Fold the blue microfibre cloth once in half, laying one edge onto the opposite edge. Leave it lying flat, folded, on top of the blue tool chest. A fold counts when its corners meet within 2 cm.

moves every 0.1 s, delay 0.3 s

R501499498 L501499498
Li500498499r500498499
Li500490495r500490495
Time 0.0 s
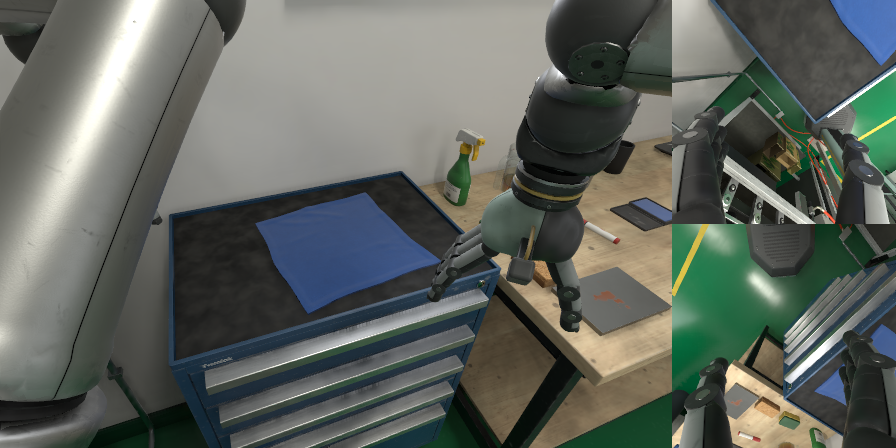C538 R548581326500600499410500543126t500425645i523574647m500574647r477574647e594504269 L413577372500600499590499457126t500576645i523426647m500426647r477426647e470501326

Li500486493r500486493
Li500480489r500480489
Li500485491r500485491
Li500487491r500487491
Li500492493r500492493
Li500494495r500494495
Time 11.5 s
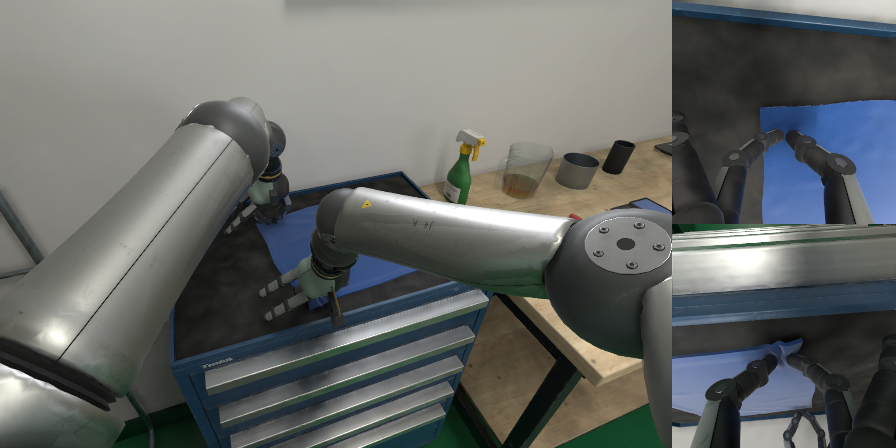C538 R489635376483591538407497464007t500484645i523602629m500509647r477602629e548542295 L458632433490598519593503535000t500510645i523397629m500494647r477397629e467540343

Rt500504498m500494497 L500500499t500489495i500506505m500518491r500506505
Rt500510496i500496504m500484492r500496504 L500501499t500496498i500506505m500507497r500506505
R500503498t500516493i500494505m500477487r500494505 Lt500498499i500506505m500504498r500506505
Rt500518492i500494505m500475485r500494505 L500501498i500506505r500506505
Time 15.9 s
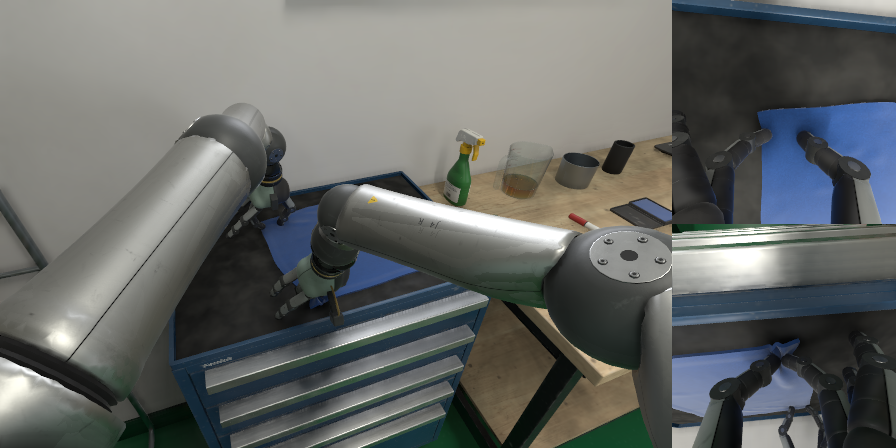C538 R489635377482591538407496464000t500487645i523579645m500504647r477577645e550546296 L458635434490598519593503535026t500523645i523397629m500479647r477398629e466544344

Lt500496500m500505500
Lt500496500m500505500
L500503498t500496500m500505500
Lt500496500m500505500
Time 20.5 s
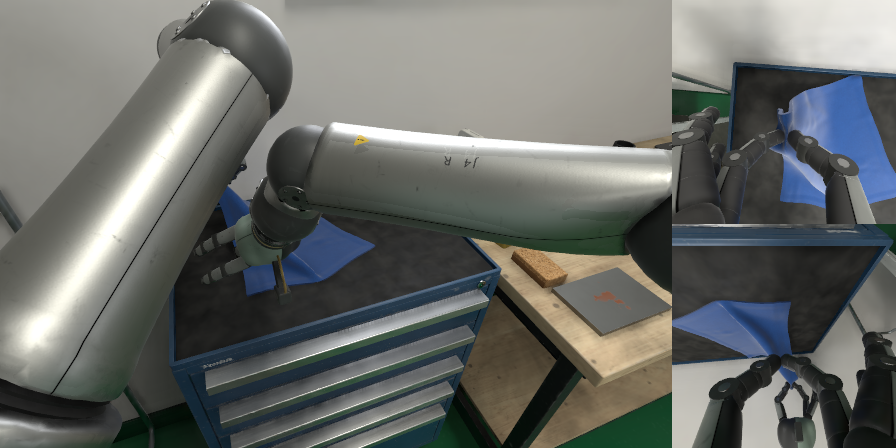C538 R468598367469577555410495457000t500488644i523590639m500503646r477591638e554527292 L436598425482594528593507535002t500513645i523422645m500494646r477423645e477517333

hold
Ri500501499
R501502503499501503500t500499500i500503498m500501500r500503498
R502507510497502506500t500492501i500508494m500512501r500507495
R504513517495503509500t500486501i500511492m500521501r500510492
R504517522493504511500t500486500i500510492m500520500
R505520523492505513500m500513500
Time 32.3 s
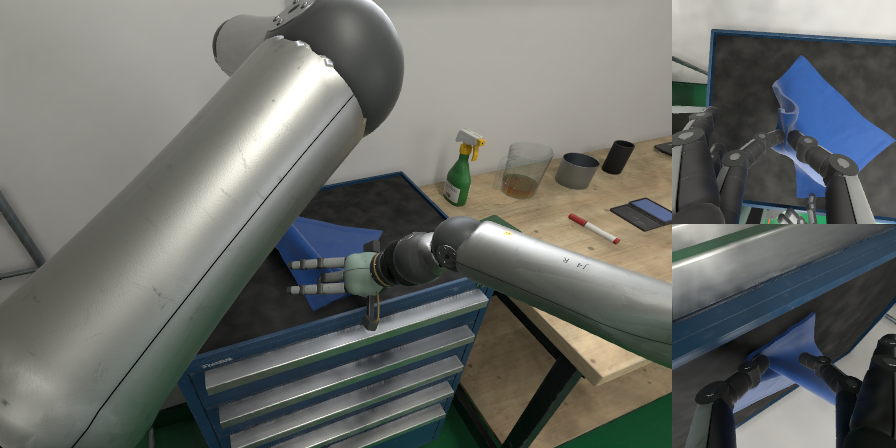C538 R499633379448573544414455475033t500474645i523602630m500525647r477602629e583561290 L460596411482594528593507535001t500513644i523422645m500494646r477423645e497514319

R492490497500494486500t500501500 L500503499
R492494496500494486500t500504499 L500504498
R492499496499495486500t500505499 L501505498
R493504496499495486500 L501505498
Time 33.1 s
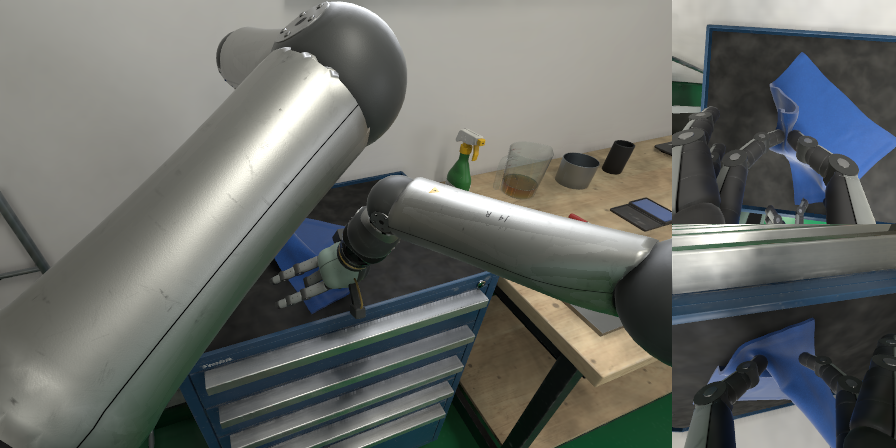C538 R494631377473589536408488462034t500472645i523602630m500525647r477602629e561547295 L460600411482594528593507535001t500513644i523422645m500494646r477423645e498516320

R497504497500498495500 L501502498
hold
hold
hold
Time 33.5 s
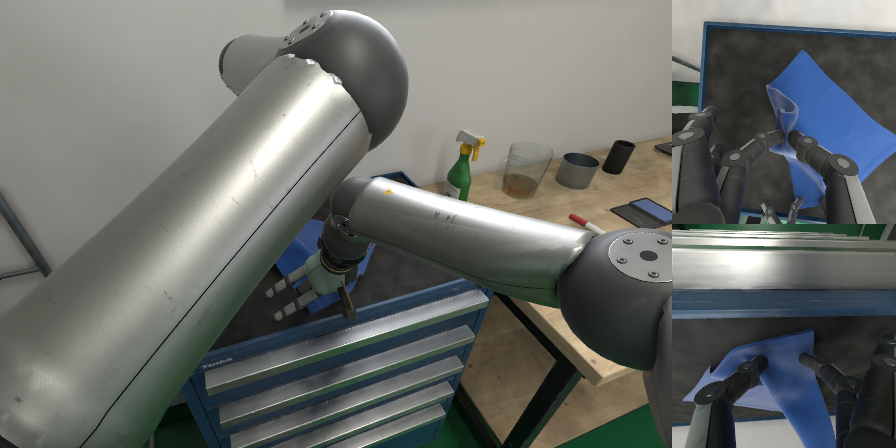C538 R492634376482592535409499458034t500473645i523602630m500525647r477602629e551547296 L460602411482594528593507535001t500513644i523422645m500494646r477423645e499517320

hold
hold
R498499498500500499500
R497499497
R497499497
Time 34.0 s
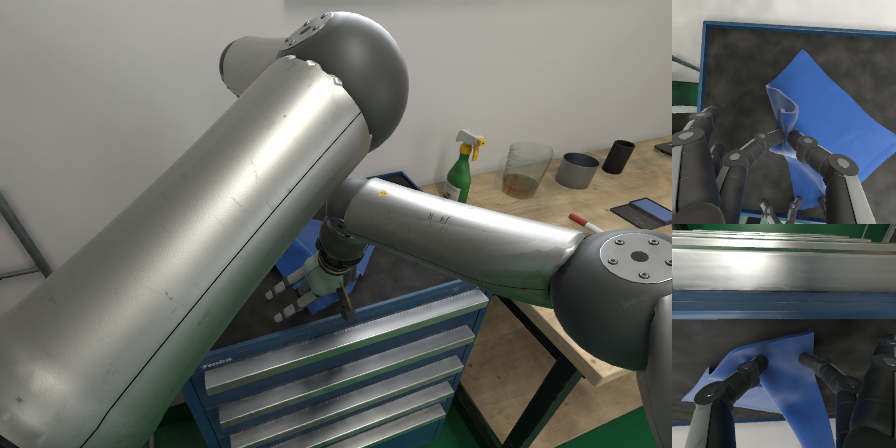C538 R492634376482592535409499458034t500473645i523602630m500525647r477602629e551547296 L460602411482594528593507535001t500513644i523422645m500494646r477423645e499517320

R498499498
hold
hold
hold
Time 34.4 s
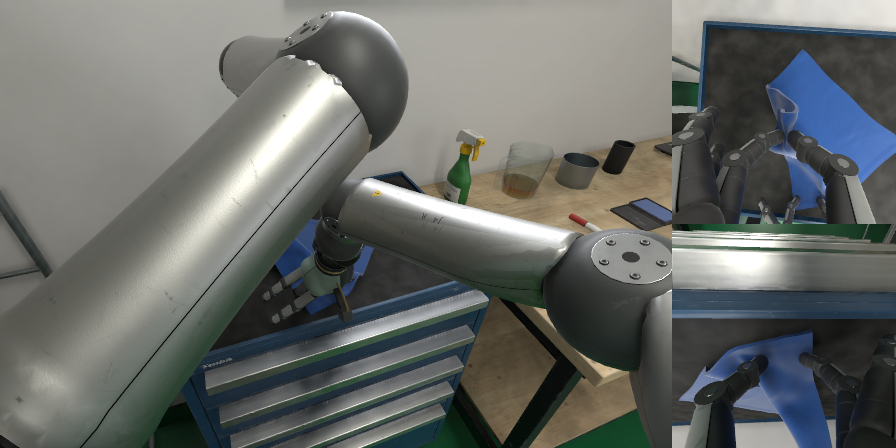C538 R491634376483592535410500457034t500473645i523602630m500525647r477602629e550547296 L460602411482594528593507535001t500513644i523422645m500494646r477423645e499517320

R500500498
R500501499
R500501499
R500502499
R500502499
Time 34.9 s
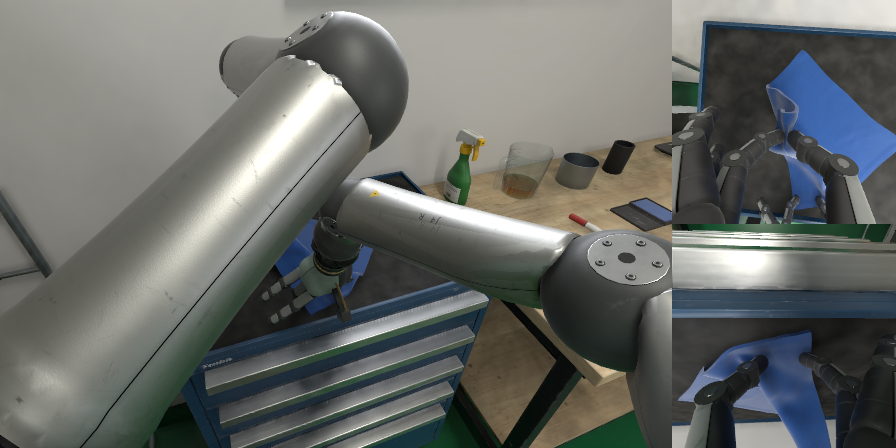C538 R490634376483592535409500458034t500473645i523602630m500525647r477602629e549547296 L460602411482594528593507535001t500513644i523422645m500494646r477423645e499517320

hold
R501502499m500501500
Rt500501500
hold
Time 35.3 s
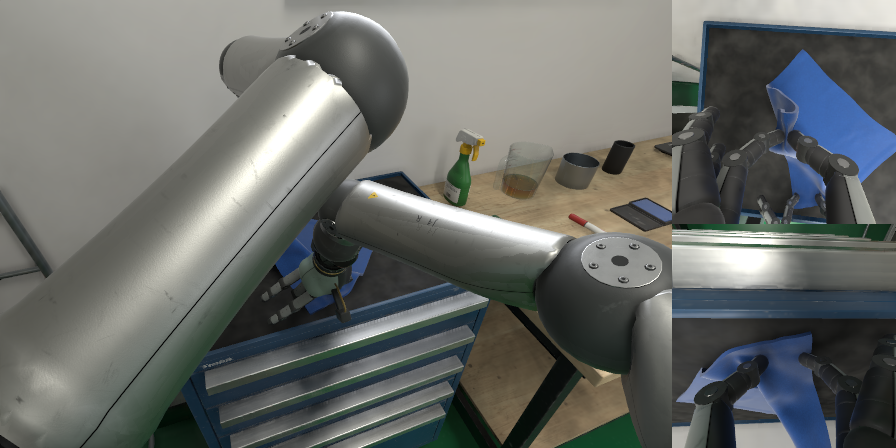C538 R490635377483592535409500457034t500473645i523602630m500524647r477602629e548548296 L460602411482594528593507535001t500513644i523422645m500494646r477423645e499517320

hold
Rt500503500i500501499m500497500
Rt500505500m500495500
R500502499
Rt500504500m500496500
Rt500504500m500496500
Rt500504500m500496500
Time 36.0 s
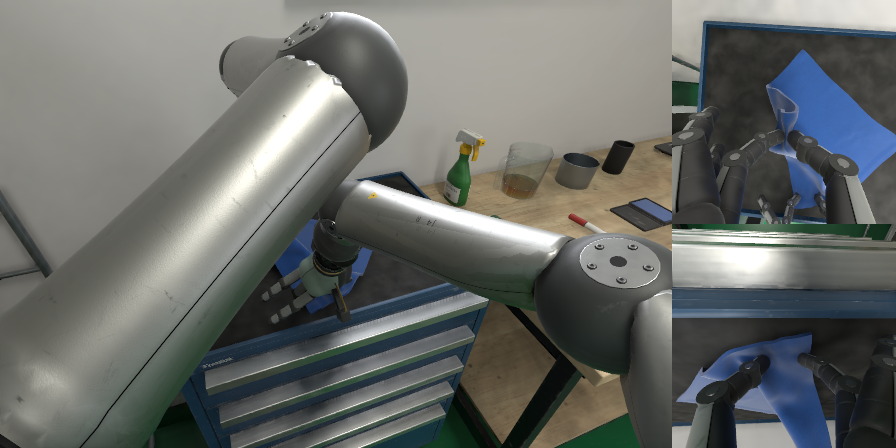C538 R490635377483592535409500457027t500477645i523601631m500522646r477602629e548548296 L460602411482594528593507535001t500513644i523422645m500494646r477423645e499518320

R501503498t500504500m500496500
Rt500504500m500496500
Rt500504501m500496501
hold
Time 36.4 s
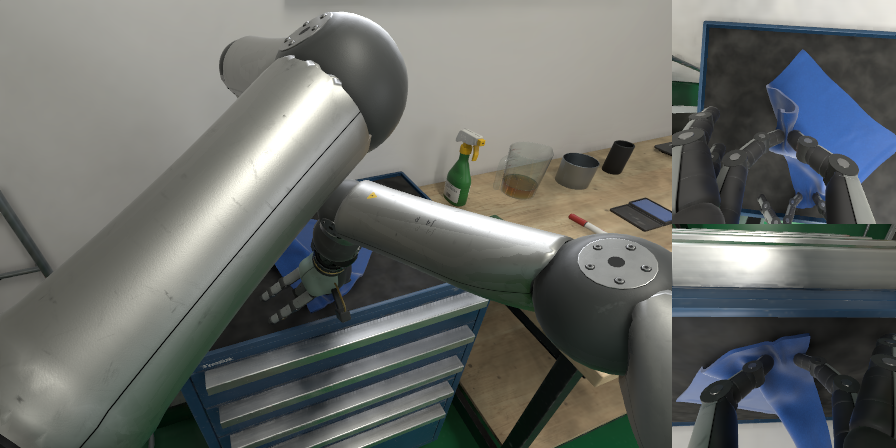C538 R490635377483592535409500457019t500480644i523601631m500517646r477602629e548548296 L460602411482594528593507535001t500513644i523422645m500494646r477423645e499518320

Rt500504500m500496500
Rt500505500m500495500
Rt500505500m500495500
Rt500505500m500495500
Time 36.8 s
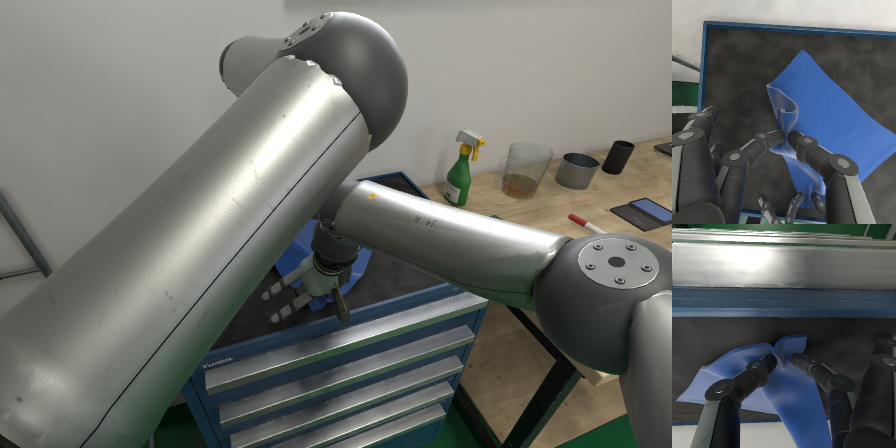C538 R490635377483592535409500458012t500484645i523601631m500514647r477602629e548548296 L460602411482594528593507535001t500513644i523422645m500494646r477423645e499518320

R500502497t500505500m500495500
Rt500505500m500495500
R501503498t500505500m500495500
Rt500503499m500495498
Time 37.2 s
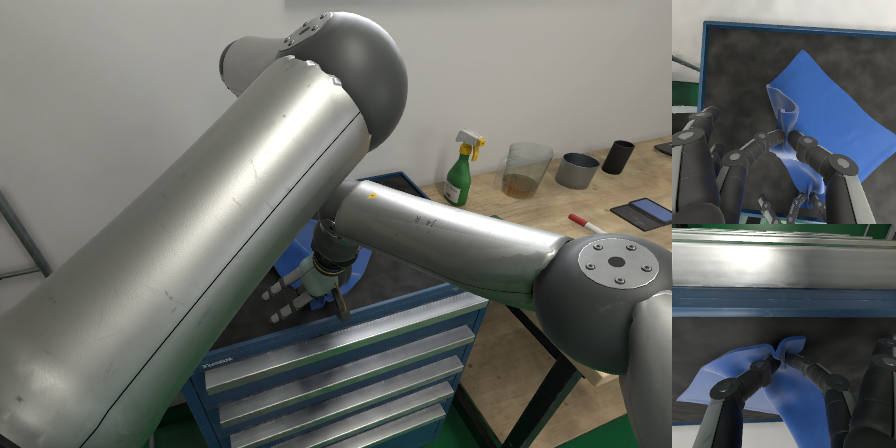C538 R490635377483592535410500457003t500488645i523601631m500509647r477602629e548548296 L460602411482594528593507535001t500513644i523422645m500494646r477423645e499518320

Rt500510495i500499500m500485493r500496503
Rt500516493i500496503m500477488r500494505
Rt500518491i500494505m500474486r500494505
Rt500517492i500495504r500494505
Ri500496503r500494505
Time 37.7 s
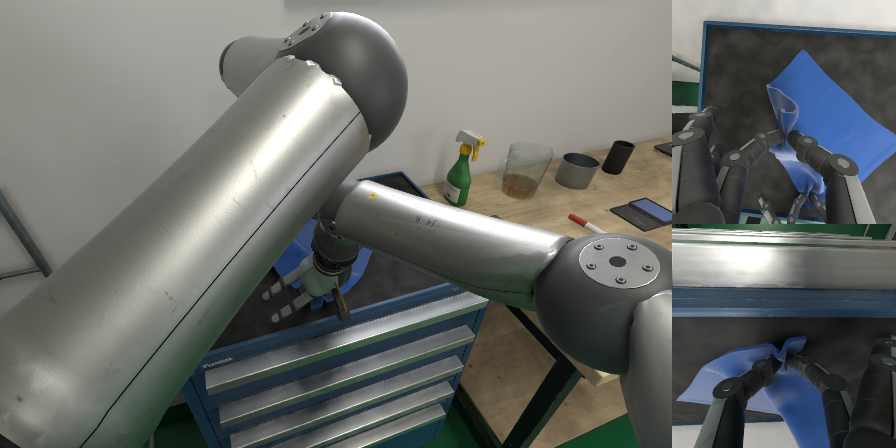C538 R490635377483592535409500457001t500489645i523597634m500508647r477599632e548548296 L460602411482594528593507535001t500513644i523422645m500494646r477423645e499518320

Rr500493505
Ri500497502r500493504
Rr500494504
Rr500494504
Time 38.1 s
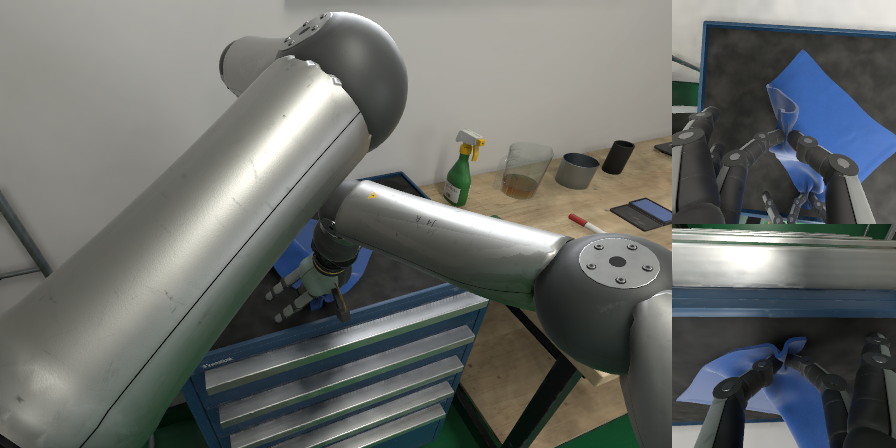C538 R490635377483592535409500457001t500489645i523591638m500508647r477592638e548548296 L460602411482594528593507535001t500513644i523422645m500494646r477423645e499518320

Ri500499501r500494504e501520501 Le496497501
Ri500498501r500497501 Le492490500
Ri500499501 Le490486499
Rr500500499 L500498499e489485499
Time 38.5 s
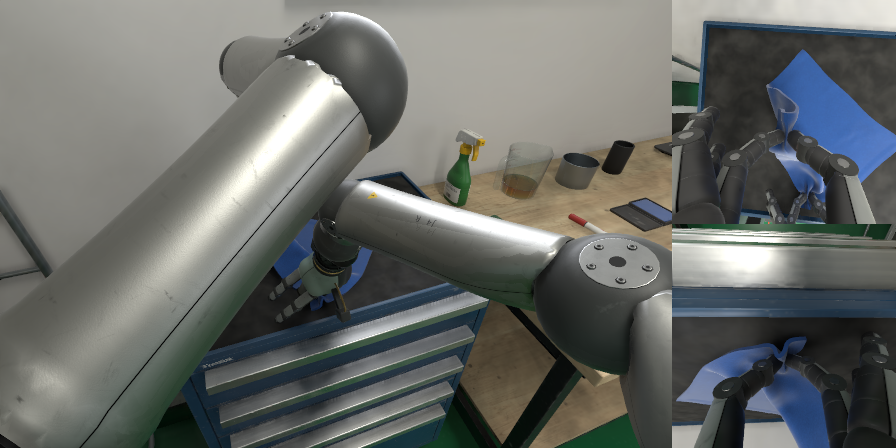C538 R490635377483592535410500457001t500489645i523589640m500508647r477586642e548548296 L460602411482594528593507535001t500513644i523422645m500494646r477423645e499517320

R501502498r500497501 Le489487500
R501498498r500495502 L501496499501500500500
R501492498 L501494499
R501483498501500501500 L500489499502500500500
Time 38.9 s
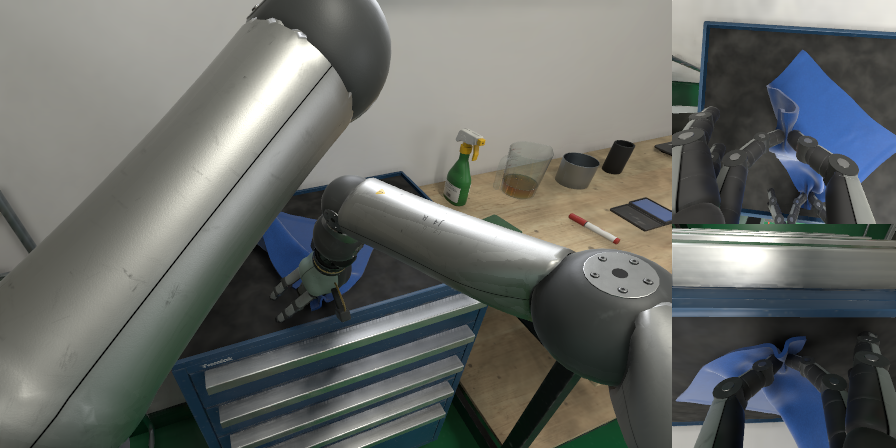C538 R490635377483592535409500457001t500489645i523587641m500508647r477582643e549552296 L460602411482594528593507535001t500513644i523422645m500494646r477423645e494510319

R501476498 L500486499503500500500
R501471497502500501500 L501483499503500500500
R501467498502500501500 L502482501502500500500
R503466500502500501500 L502481503502500500500
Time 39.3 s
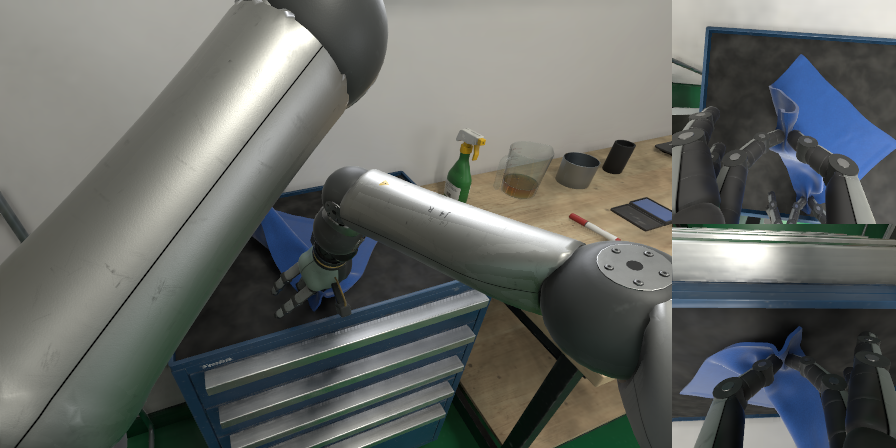C538 R490629376483592535409499457001t500489645i523587641m500508647r477578645e551548296 L460598411483593531593506535001t500513644i523422645m500494646r477423645e494508317

R504467500501500501500 L503481505503500500500
R505468501501500501500 L505481506503500500500
R506468502501500501500 L506481507503500500500
R508468503502500501500 L507480509
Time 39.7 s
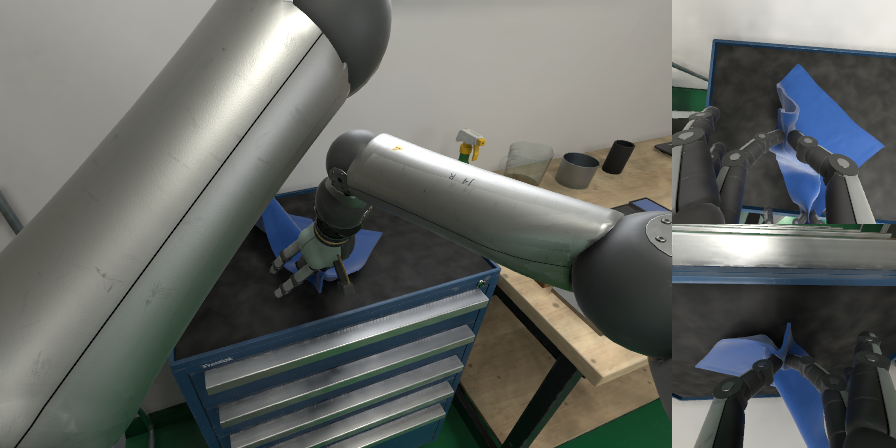C538 R491616377481591538410499457001t500489645i523587641m500508647r477578645e554543296 L461591413483593534593505535001t500513644i523422645m500494646r477423645e494506316

R509468503502500501500 L508481510502500500500
R510468504501500501500 L510481512503500500500
R511470504501500501500 L511481513
R513470505 L512481514502500500500
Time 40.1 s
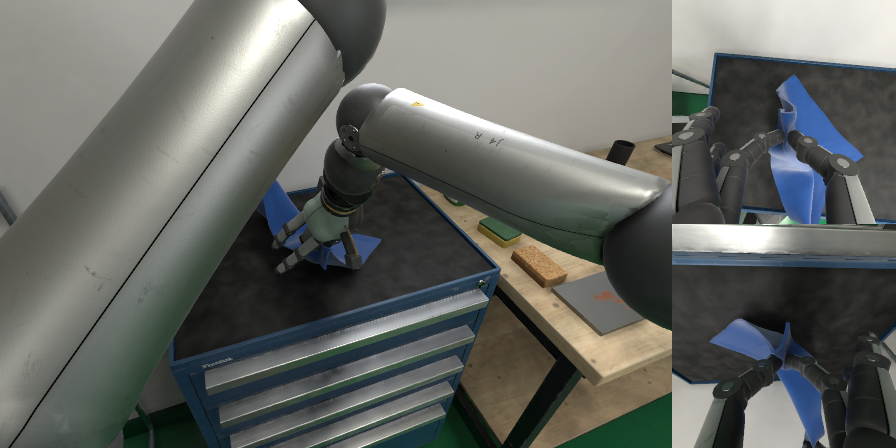C538 R494600379480589540410499457001t500489645i523587641m500508647r477578645e557534294 L464582418483591538593503535001t500513644i523422645m500494646r477423645e493503315

R513471506501500501500 L512482515502500499500
R513470506 L513481516502500499500
R514471506501500500500 L513481516502500500500
R513472506501500500500 L513482516502500500500
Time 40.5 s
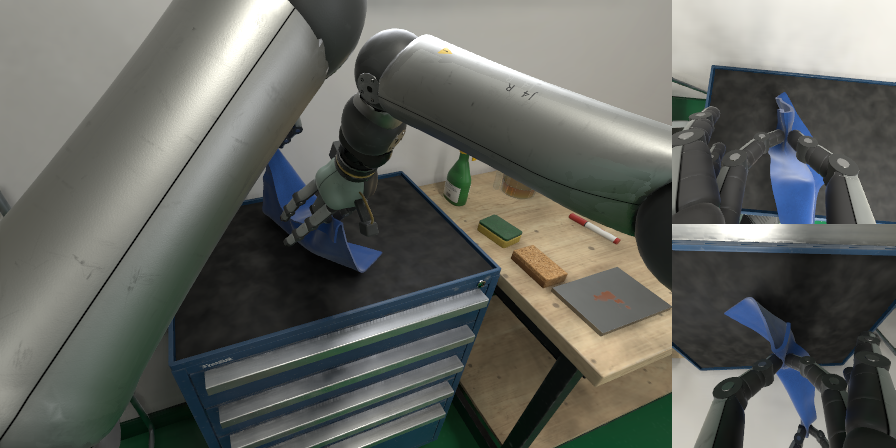C538 R498589382479589541410498457001t500489645i523587641m500508647r477578645e557529293 L468576424483590540593502536001t500513644i523422645m500494646r477423645e490503316

R514471506501500501500 L513482517503500500500
R515471506501500501500 L514482519
R515472506502500501500e489485495 L514482519502500500500
R514471507e488483492 L513483520503500499500e476515521
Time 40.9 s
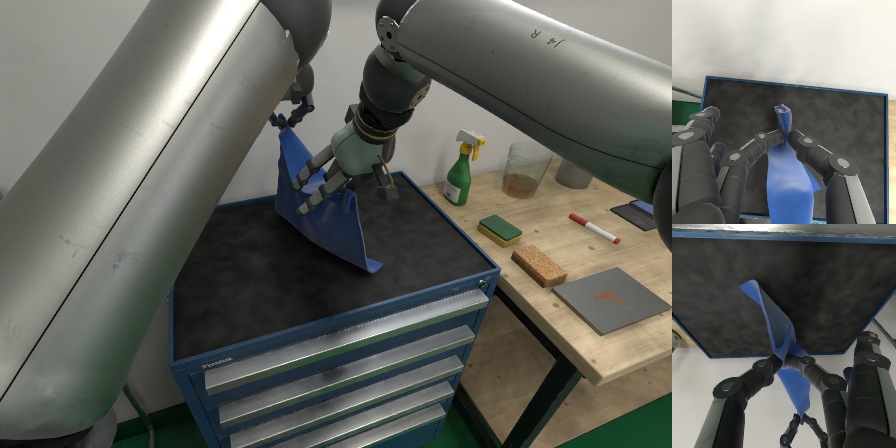C538 R504577385478588542410498457001t500489645i523587641m500508647r477578645e556523291 L474568432483589542593501536001t500513644i523422645m500494646r477423645e485504321

R511472505502500501500e486486493 L510485519503500499500e477519521
R500482499e493493496 L499493513503500500500e485516515
R490495493502501501500 L488504507503500500500
R483507489 L483513497502501500500
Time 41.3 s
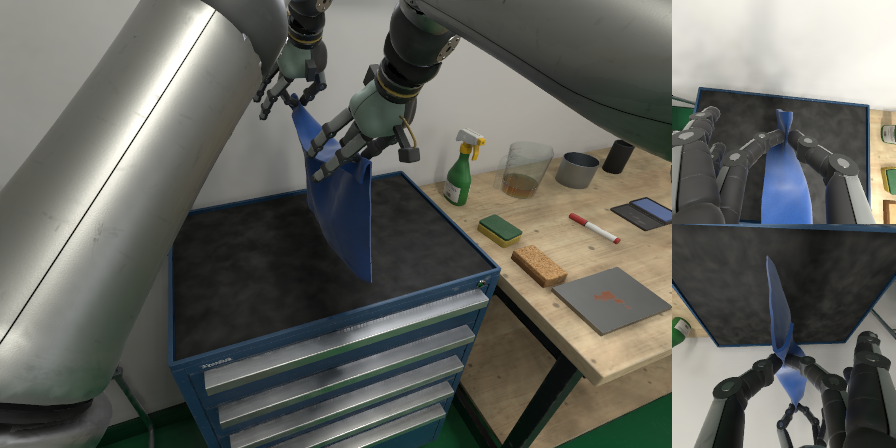C538 R510562390476587544410497457001t500489645i523587641m500508647r477578645e551514287 L480560443483588545593499536001t500513644i523422645m500494646r477423645e474509330

R480516487 L480518489
R479519485 L479517485501500500500
R479520485 L478518484
R478520486 L478518484
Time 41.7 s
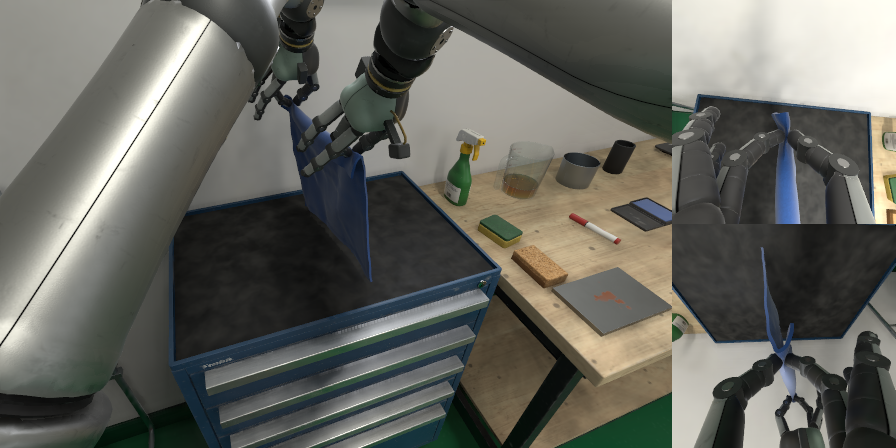C538 R503565387476586546409497458001t500489645i523587641m500508647r477578645e554514287 L473565444484587547594498535001t500513644i523422645m500494646r477423645e476509328

R477521487501499501500 L478519485499500501500e502498498
R478521487 L478519486497500501500
R479520486502500502500 L478519486496500500500
R478519486503500502500 L478518487495500500500
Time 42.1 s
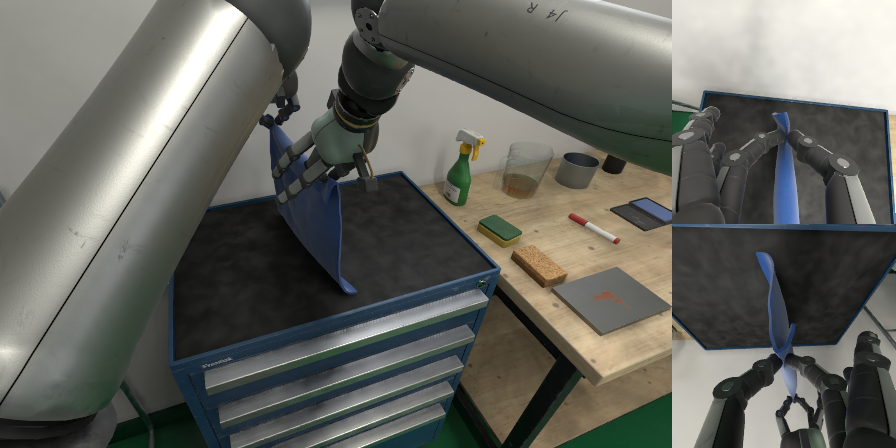C538 R493574382476585546409497458001t500489645i523587641m500508647r477578645e556518289 L463573438483587547593498535001t500513644i523422645m500494646r477423645e481506325

R479519487503500502500 L478518487495500501500
R479520486503500502500 L478518487495500501500
R479520486503500503500 L478519487495500501500
R479519487503500503500 L479519488495499500500
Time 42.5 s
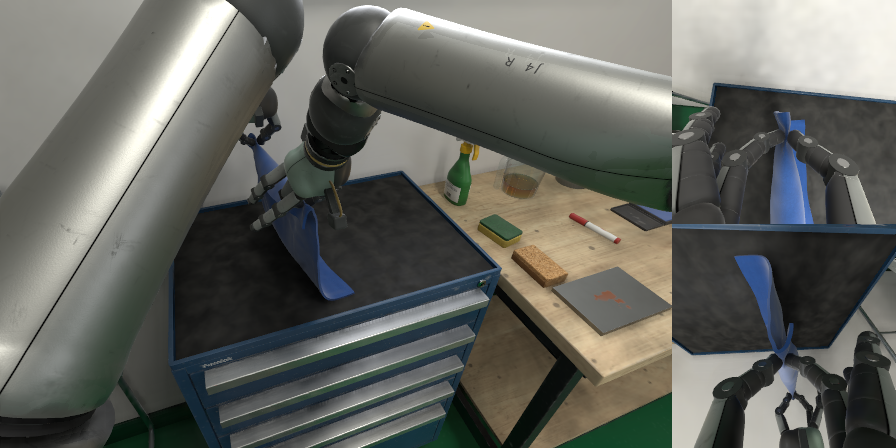C538 R485582377474583549410497457001t500490645i523587641m500508647r477578645e557521290 L454581434483589542593501536001t500513644i523422645m500494646r477423645e480506325

R479519487503500502500 L478519488495499500500
R480517488503500502500 L480517490495500501500
R483515489502500502500 L483515491496500501500
R487511491502500501500 L487511492497500500500
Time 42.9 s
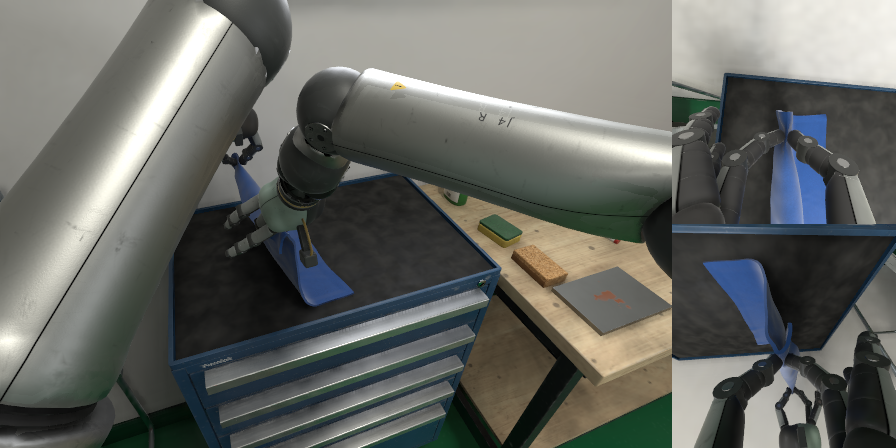C538 R474592372471580553410495457001t500490645i523587641m500508647r477578645e556528292 L443591428483592534593504536001t500513644i523422645m500494646r477423645e477509329

R491508492502500501500 L490508493498500500500
R495504495
L499500498499500500500
hold
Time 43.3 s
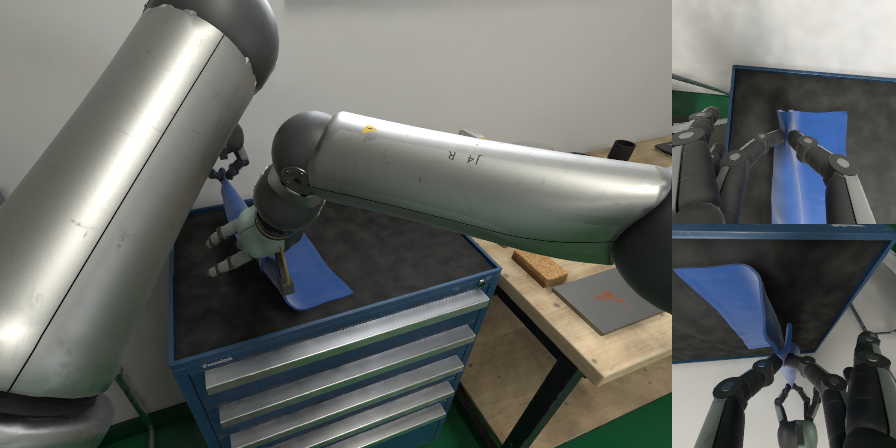C538 R468597369470578555410495457001t500490645i523587641m500508647r477578645e555532293 L437597425482594530593506536001t500513644i523422645m500494646r477423645e475511331

L501499498
hold
hold
hold
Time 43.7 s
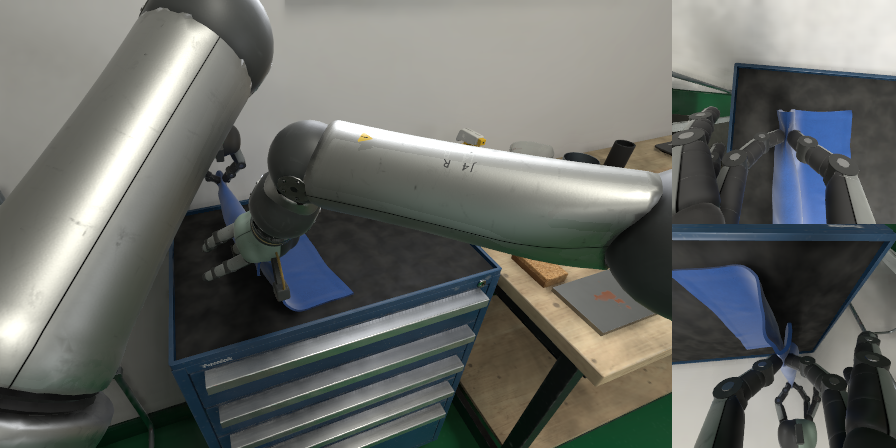C538 R467598368469577555410495457001t500490645i523587641m500508647r477578645e554533294 L436598425482594528593507536001t500513644i523422645m500494646r477423645e473511332

hold
hold
hold
hold
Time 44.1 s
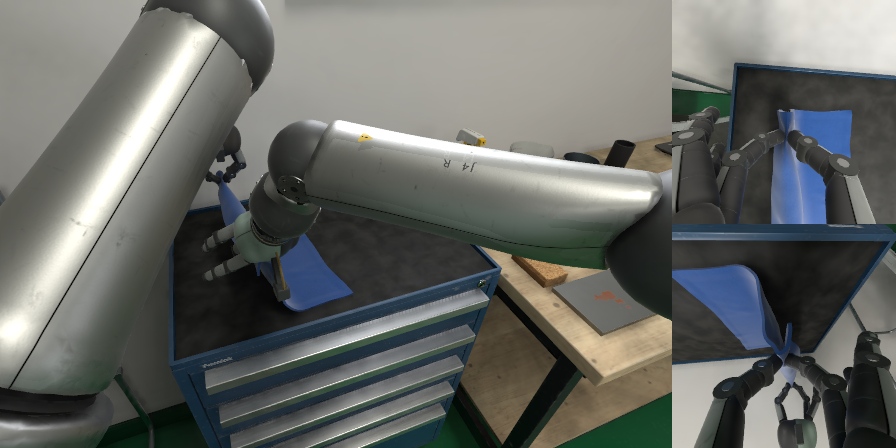C538 R467598368469577555410495457001t500490645i523587641m500508647r477578645e554533294 L436598425482594528593507536001t500513644i523422645m500494646r477423645e473511332

hold
R502505498499499499500 L501505498500501501500
R502512499497498499500 L502512499500502501500
R504519501495497499500 L504520500500503501500
R507523503493497498500 L506523501500503501500
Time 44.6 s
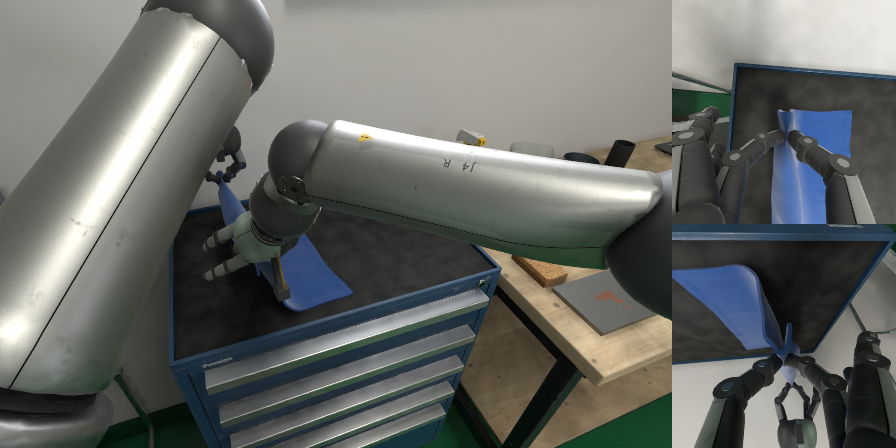C538 R467598368469578555410495457001t500490645i523587641m500508647r477578645e554533294 L436598425482594528593507535001t500513644i523422645m500494646r477423645e474511332

R512524504492496498500 L512525503499504502500
R518522505491495498500 L518523505499505502500
R525517508491495498500 L523518507499504502500
R528514509492495498500 L526514508499504501500
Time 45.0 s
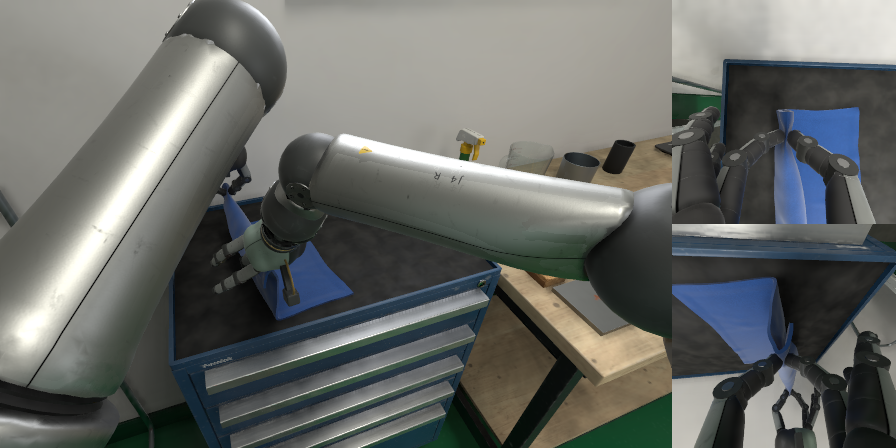C538 R470609370469584545412493453001t500490645i523587641m500508647r477578645e553538295 L439609426482594528595510530001t500513644i523422645m500494646r477423645e476519334

R528514509493496498500 L526514508500504501500
R526516508494497498500 L525516508500503501500
R523519506495498498500 L522518507500502501500
R520519505497499498500 L518519506500502501500
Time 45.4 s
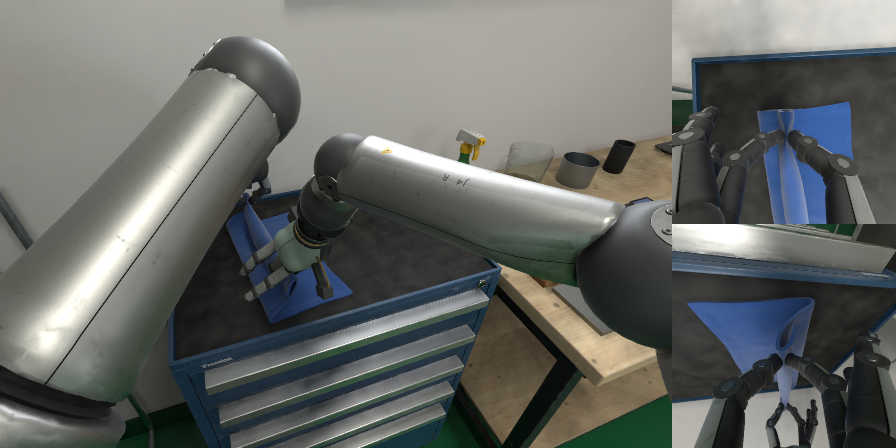C538 R481617374469590532415489448000t500490645i523587641m500508647r477578645e553541295 L450617430481594528596512524001t500513644i523422645m500494646r477423645e478526336

R517517504498499499500 L516517504e497525508
R514515503 L513514502e496523507
R511511501 L510511501e496517505
R508507500 L506507500e493514505
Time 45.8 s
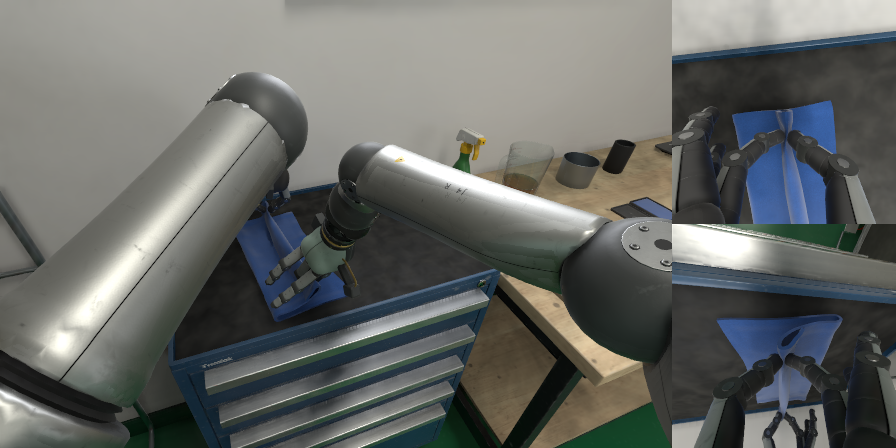C538 R490626377470592525416487446000t500490645i523587641m500508647r477578645e552545295 L458625434481594528597514521001t500513644i523422645m500494646r477423645e479534338

R503503499 L503502499e493509504
hold
hold
hold
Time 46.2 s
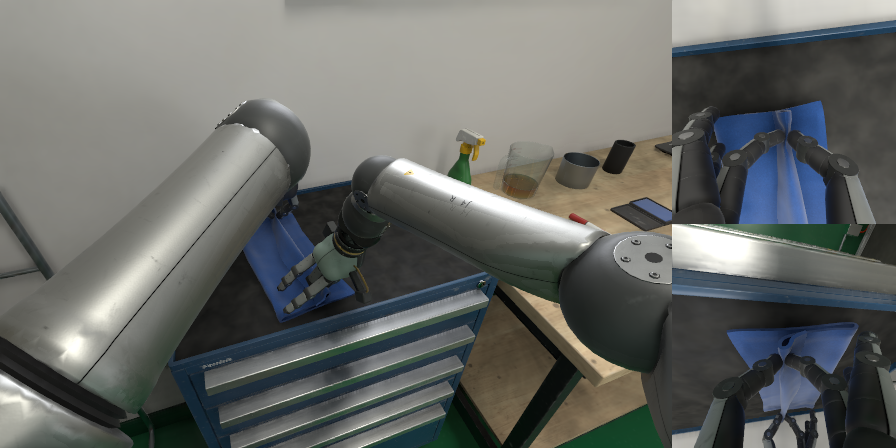C538 R493630378470592525416487446000t500490645i523587641m500508647r477578645e553548296 L461630435481594528597514521001t500513644i523422645m500494646r477423645e479539339

Ri500502498m500475487 Lm500523487r500499500
Rt500510495i500504497m500483491r500506497 Lt500490496i500494497m500515492r500493497
Rt500498498i500511492m500499497r500516491 Lt500501499i500486492m500499498r500486493
Rt500490500m500511500r500520488 L500499498500500500500t500508500i500480487m500488500r500484490
Rt500488500i500516488m500513500r500517489 Lt500510500i500485491m500486500r500487491
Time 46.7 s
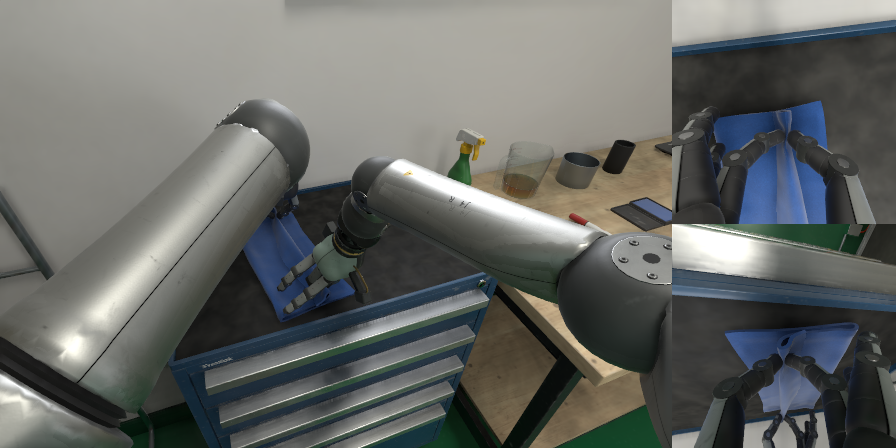C538 R493630378470592525416487446001t500490645i523586642m500508647r477578645e553548296 L461629435481594528597513521001t500513644i523422645m500494646r477422645e479539339

Rt500489501i500510492m500512501r500510492 Lt500509501i500491494m500487501r500488491
Rt500495500i500505496m500505500r500505495 Lt500504501i500494495m500494501r500492494
Ri500502498m500501500 Lm500499500r500495496
Rr500502498 Lr500497498
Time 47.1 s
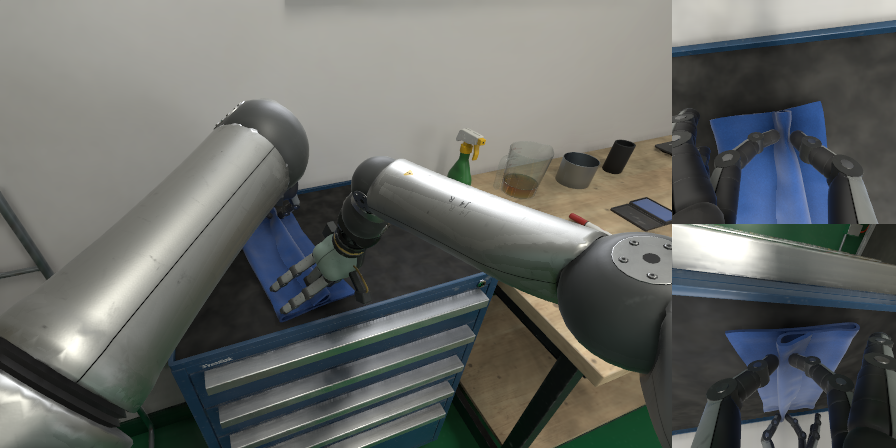C538 R493630378470592525416487446018t500481645i523599633m500518646r477599632e553548296 L461629435481594528597513521019t500519644i523402633m500483646r477405635e479539339

R502499498i500501499r500502498 L501498498i500497498
R503499499501500500500i500503497 L502498498
R506500501502500500500 L505500499502500499500i500496497
R509501503503500500500r500505495 L509502501503501499500
